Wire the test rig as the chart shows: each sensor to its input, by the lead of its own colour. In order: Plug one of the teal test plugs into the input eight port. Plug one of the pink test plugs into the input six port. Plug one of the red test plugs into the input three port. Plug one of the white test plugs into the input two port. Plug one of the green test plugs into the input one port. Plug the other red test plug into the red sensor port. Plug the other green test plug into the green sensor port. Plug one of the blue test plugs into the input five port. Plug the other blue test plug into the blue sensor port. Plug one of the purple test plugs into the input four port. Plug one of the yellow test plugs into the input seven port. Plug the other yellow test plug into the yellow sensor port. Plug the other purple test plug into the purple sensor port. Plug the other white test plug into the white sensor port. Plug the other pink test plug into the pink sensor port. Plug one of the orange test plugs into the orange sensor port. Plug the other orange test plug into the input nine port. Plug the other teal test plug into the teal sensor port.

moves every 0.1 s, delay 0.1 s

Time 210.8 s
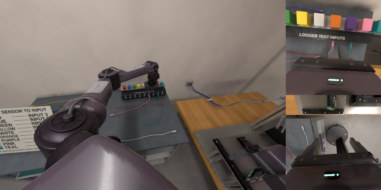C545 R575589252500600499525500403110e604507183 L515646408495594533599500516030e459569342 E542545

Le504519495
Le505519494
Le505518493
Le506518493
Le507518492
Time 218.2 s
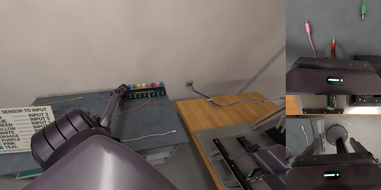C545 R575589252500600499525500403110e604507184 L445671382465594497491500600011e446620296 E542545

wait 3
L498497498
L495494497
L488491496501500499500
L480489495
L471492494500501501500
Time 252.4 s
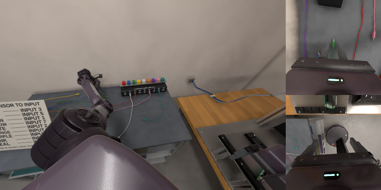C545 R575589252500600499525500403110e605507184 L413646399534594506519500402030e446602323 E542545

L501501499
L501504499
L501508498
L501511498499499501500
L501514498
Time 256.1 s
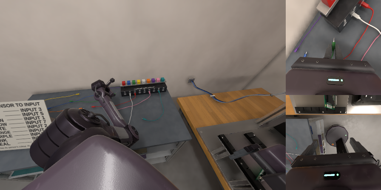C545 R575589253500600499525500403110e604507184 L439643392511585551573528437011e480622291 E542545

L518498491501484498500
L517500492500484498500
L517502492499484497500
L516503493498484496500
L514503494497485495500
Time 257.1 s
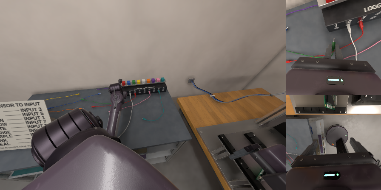C545 R575589253500600499525500403110e604507184 L456646385495589546598512487011e459627275 E542545

L510507501496486493500
L509508506495486493500
L506509514494488495500
L503509520494492496500
L501506517496495497500
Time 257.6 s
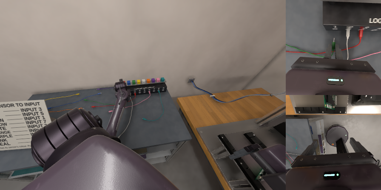C545 R575589253500600500525500403110e604507184 L460651390494593536599501512011e455626283 E542545

L500503510498497499500
L499500504499499500500
L500499500
hold
hold
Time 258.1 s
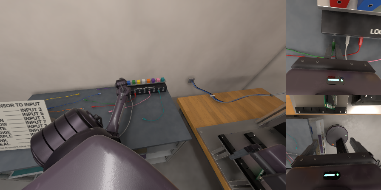C545 R575589252500600500525500403110e604507184 L460653394495594533599500516011e457624291 E542545

L500498500
L499496501
L499496501
L499498501
L499499502
L500499502
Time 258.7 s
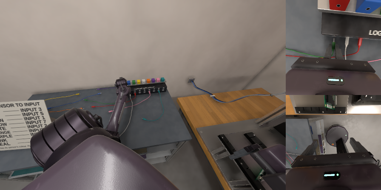C545 R575589253500600499525500403110e604507184 L460652395495594533599500515011e457624291 E542545

L500499502
L499499502
L499498502
L499498502
hold
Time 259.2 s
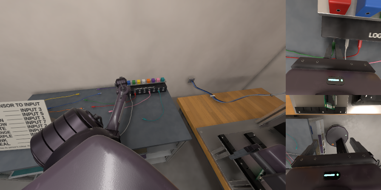C545 R575589253500600499525500403110e604507184 L460652397495595532599500516011e458623293 E542545

L500498501
hold
hold
L500498502
L499498505
L499498507
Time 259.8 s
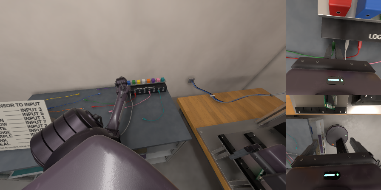C545 R575589253500600500525500403110e604507184 L460652397495595532599500516011e458623294 E542545

L499498506
L499498507
L499498508
L499498509
L499498507502500500500
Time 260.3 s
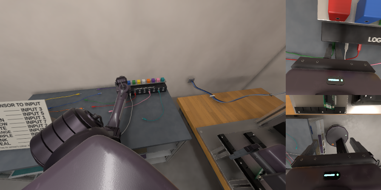C545 R575589253500600500525500403110e604507185 L459652400495595531599500516011e458622297 E542545

L499498507
hold
hold
L499498505
L500498502
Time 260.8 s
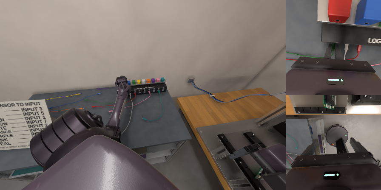C545 R575589253499600500525500403110e604507185 L459652401495595530599500516011e458622298 E542545

L500498500
L500498498
L500498497
hold
hold
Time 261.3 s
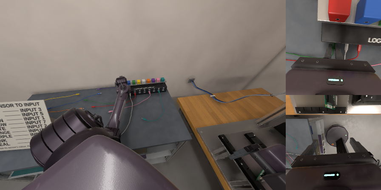C545 R575589252500600499525499403110e604507184 L459652399495594532599500516011e458623295 E542545

L501498497500500500519
hold
hold
hold
hold
hold
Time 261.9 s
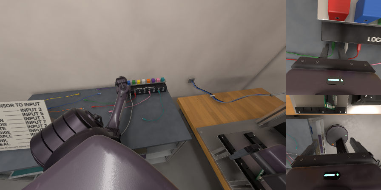C545 R575589252500600500525500403110e604507184 L460652399495594533599500516030e458623295 E542545

hold
hold
hold
hold
L500494498502500500500
L500487498504500500500
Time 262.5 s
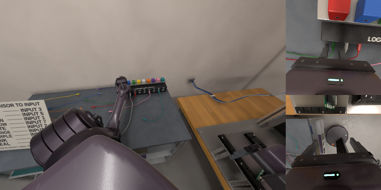C545 R575589253500600499525500403110e604507184 L460652399495594532599500516030e458623295 E542545

L500478499507500501500
L499471498509499501500
L493470495510495500500
L486474492511491498500
L481483490509488496500
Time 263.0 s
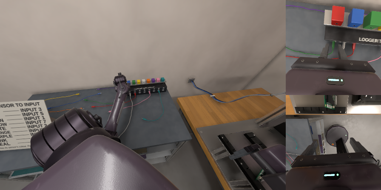C545 R575589252500600499525500403110e604507184 L458640398493589545598499519030e454624291 E542545

L478492489507485495500
L477497489507485496500
L477498488507485496500e498502488
L477498488506485496500e497501490
L476498488505484497500
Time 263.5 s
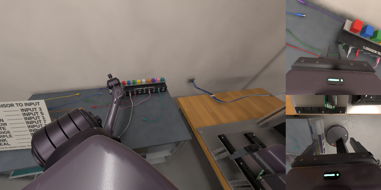C545 R575589253500600499525500403110e604507184 L447636392486582555589486543030e452626283 E542545

L473499488504483498500
L472500488503483498500
L472501489501484499500
L473501489499484499500
L473502489498484499500
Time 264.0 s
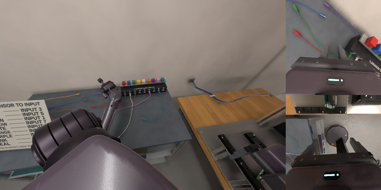C545 R575589253500600499525500403110e604507184 L432636386472579554571479567030e442624279 E542545

L473502489497484499500
L474502489496485498500
L475502489495485498500
L476502490494485498500
L476502490494486498500
